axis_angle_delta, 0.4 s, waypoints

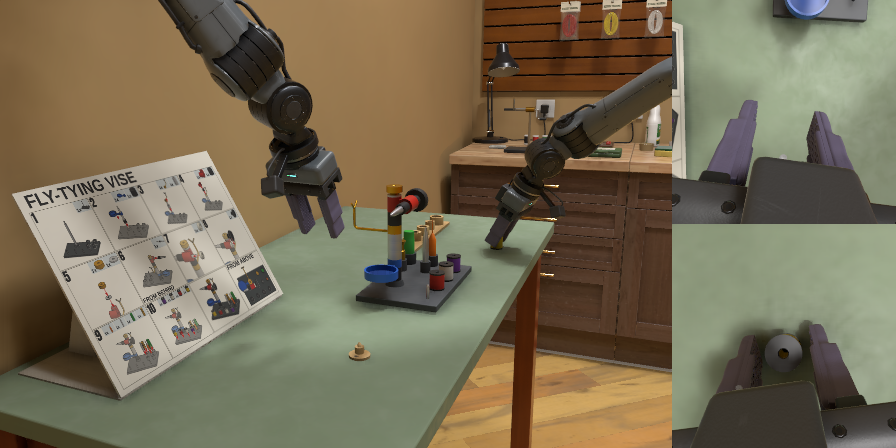R 398 -213 26, 38 27 -88, 58 -81 0, 42. L 94 298 179, 26 -33 -91, -80 -60 0, 44. Base. Camera -839 594 424, 92 -32 -24, -33 -94 -3

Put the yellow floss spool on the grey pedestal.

right position: 0.1 0.1 -0.1; gripper: 3.7
left position: 0.0 0.0 -0.1; rotation: 0.03 0.20 0.98 0.4
base: 0.0 0.0 0.0
